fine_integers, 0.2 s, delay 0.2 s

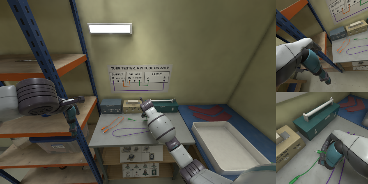R 752 -391 54, 40 27 -88, 0 -96 -29, 0, tips 25 42 133, 27 68 135, 9 56 79. L 594 93 362, 0 0 -100, -100 0 0, 119, tips 21 14 152, 30 -130 154, 6 -130 154. Base. Head -25 31. Camera 145 -37 744, 78 -36 -51, -42 -91 0
75246,-39139,5369,-27922,911,-5794,0,2465,4183,13326,2738,6827,13525,882,5604,7910,59392,9313,36188,-22213,22211,-9,11900,2138,1352,15194,2993,-12959,15360,579,-13010,15448,0,0,0,-4288,5405

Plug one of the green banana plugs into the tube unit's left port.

75006,-43781,4657,-27193,5203,-6183,0,2543,4755,13111,2830,6262,13246,881,5607,7901,59386,9306,36151,-22212,22212,-5,11900,2138,1352,15194,2993,-12958,15360,579,-13009,15449,1,1,0,-4288,5405
